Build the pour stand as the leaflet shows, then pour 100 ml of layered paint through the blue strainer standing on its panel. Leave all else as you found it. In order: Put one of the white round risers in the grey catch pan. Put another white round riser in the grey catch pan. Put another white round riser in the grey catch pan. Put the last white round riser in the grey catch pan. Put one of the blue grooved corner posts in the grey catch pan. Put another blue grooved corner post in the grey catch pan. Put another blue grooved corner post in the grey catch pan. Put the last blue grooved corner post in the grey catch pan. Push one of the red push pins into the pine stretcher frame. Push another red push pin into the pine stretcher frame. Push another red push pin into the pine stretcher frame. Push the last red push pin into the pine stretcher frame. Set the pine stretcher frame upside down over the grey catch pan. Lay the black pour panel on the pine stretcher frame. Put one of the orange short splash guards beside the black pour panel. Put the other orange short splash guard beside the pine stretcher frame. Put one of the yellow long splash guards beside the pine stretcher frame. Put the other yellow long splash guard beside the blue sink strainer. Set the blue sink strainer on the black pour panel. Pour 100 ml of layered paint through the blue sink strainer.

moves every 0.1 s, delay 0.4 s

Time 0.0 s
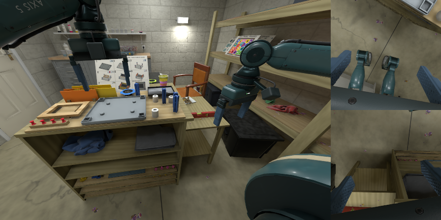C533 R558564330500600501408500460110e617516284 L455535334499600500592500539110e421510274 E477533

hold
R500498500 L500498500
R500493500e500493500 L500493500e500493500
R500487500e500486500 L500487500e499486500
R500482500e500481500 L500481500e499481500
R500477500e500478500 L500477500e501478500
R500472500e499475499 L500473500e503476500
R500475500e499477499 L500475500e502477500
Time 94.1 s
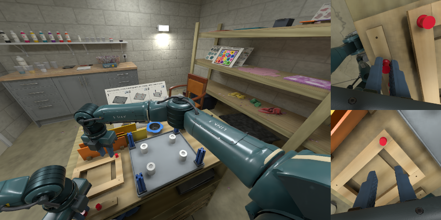C533 R437609325500600500599500489030e512550321 L432629280500600500511500599012e374548238 E477533

L486477499
L474483498e492489474
L461491498e492493468
R500500499 L453498499e492499464
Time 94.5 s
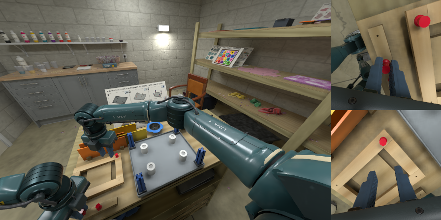C533 R437609325500600500599500489030e512550321 L432624280500600500511500599012e374546237 E477533

R501501494 L452502503e495499472
R504504488 L455503510e497502482
R512505485 L459503521e500501500
R523507484 L466504531e502502515
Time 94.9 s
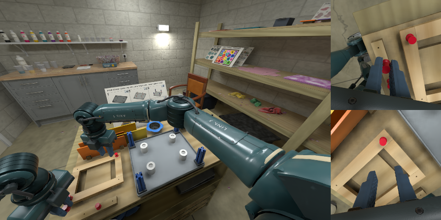C533 R437608325500600500599500489030e512549321 L421615279500600500511500599012e370541226 E477533

R536505490 L480503537e505498528
R544505496499500500500 L495503539e507499533
R538505490 L512502540
R526507477 L523502540
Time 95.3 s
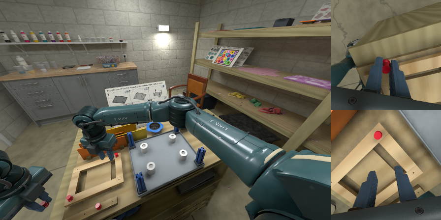C533 R440609320500600501599500489030e515550323 L401617284500600500511500599012e369542218 E477533

R505507467 L516501538501500500500
R486507462 L504501535
R471506462 L495500527
R463504465 L491500518
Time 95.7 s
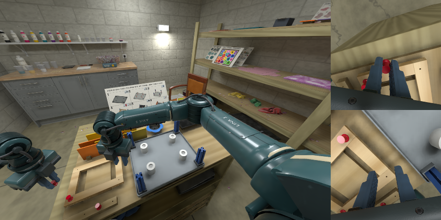C533 R456611316499600500599501489030e530551329 L397618300500600499511501599012e372542233 E477533

R467504465 L493500509
R475505464
R487505470
R496504479
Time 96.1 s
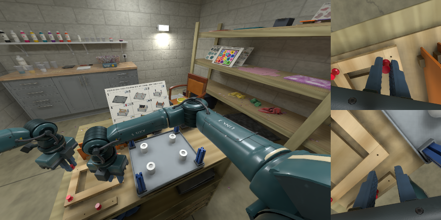C533 R452615300500600500599500489030e522554326 L401619315500600499511501599012e378543246 E477533

R499502489
hold
R500500500
hold
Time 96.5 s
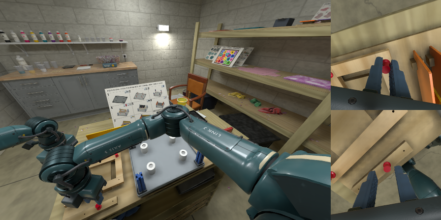C533 R441617286500600500599500489030e508556318 L399619318500600500511500599012e379543248 E477533

R500501501
R501505503
R502510505
R502515506
R501519506
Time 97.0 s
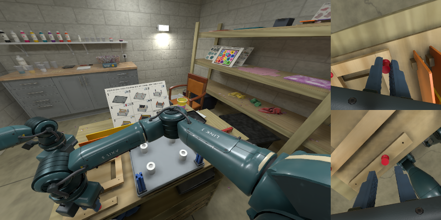C533 R441617283500600500599500489030e507556317 L399619318500600500511500599012e379543248 E477533

R501517504
R500512501
R500506500
hold
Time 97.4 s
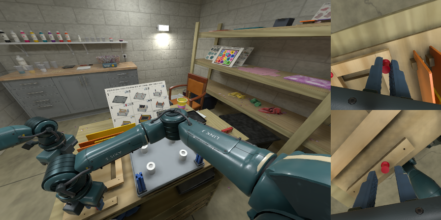C533 R441622285500600500599500489030e508558317 L399619318500600500511500599012e379543248 E477533

hold
R500500500500500500470
hold
hold
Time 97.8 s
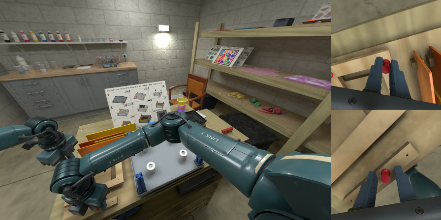C533 R441627285500600500599500489030e508561317 L399619318500600500511500599012e379543248 E477533

hold
hold
hold
hold
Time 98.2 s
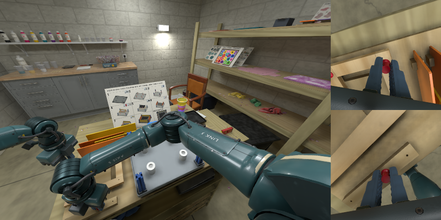C533 R441627285500600500599500489013e508561317 L399619318500600500511500599012e379543248 E477533

hold
R500496500
R500490500
R501484502
R503481506
R508484516
R513489526
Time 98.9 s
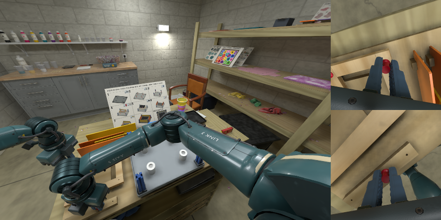C533 R441626285500600500599500489013e508561317 L399619318500600500511500599012e379543248 E477533

R517495534
R518499536
R515500529
R510500519
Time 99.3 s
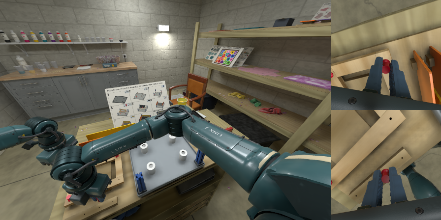C533 R444618291500600500599500489013e511557320 L399619318500600500511500599012e379543248 E477533

R504500509
R501500503
hold
hold
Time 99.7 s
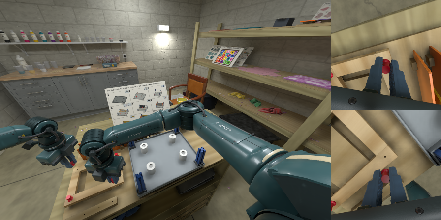C533 R451618304500600500599500489013e521555325 L399619318500600500511500599012e379543248 E477533

R500504502 L503503499
R500508505 L506507499
R500510506 L507510499
R500510505 L505511498
R500508502 L502509498
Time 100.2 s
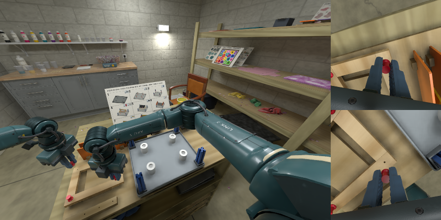C533 R451618306500600500599500489013e523555326 L399619318500600500511500599012e379543248 E477533

R500506499 L500507499
R500505499 L500505500
R500505499 L500504500
hold
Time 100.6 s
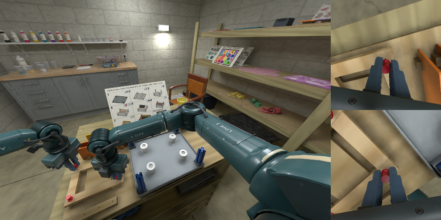C533 R451622308500600500599500489013e523557326 L402623317500600500511500599012e379545248 E477533

L500503500
hold
hold
R500506499 L500506500
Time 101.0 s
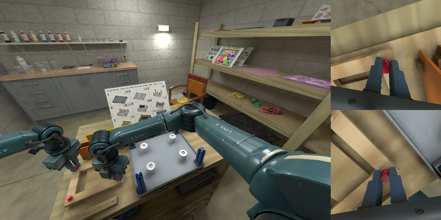C533 R451623308500600500599500489013e523558326 L401624317500600500511500599012e379546249 E477533

R500510499 L500509500
R500513499 L500513500
R500515500 L500515500
hold
R500510500 L500509500
R500506500 L500505500
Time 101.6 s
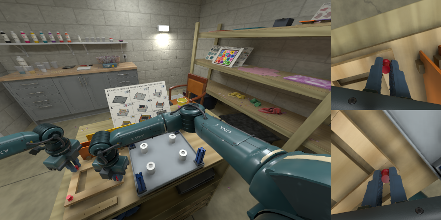C533 R451624308499600501599501489013e523558326 L401625317500600500511500599012e379547249 E477533

R500502500 L500501500
R500501500 L500500500
hold
hold
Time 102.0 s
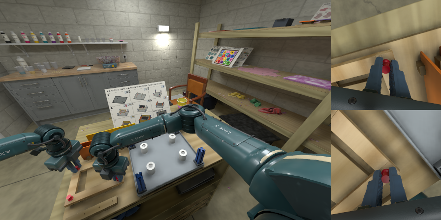C533 R451625308499600500599501489013e523559326 L401626317500600500511500599012e379547250 E477533

R500501500500500500517 L500500500500500500518
hold
hold
R500500500
hold
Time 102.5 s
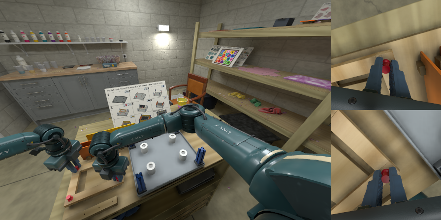C533 R451625308500600500599500489013e523559325 L402626317500600500511500599012e379547249 E477533

hold
hold
R500499500 L500499500
R500494500 L500494500
R500486500 L501486501500499500500
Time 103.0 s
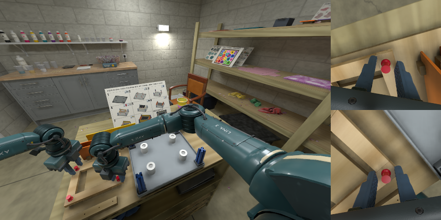C533 R451625308500600500599500489030e523559325 L402626317500600500511500599030e379547249 E477533

R502479500499496503526e500495502 L507481504500494500520e502488503
R504477500498490508500e518488508 L517480508500487500500
R507479501497483513500 L527484514500479500500
R509483501497477517500 L535490518500472500500
R510486499497474520500 L534496517500472500500
